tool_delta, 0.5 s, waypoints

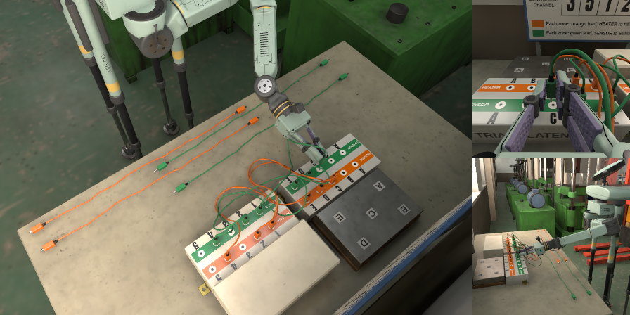R 242 895 553, 59 20 -78, -80 0 -60, 13. Base. Camera 1009, 1 86 52, 100 -1 0

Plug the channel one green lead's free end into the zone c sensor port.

R497504505500500500487
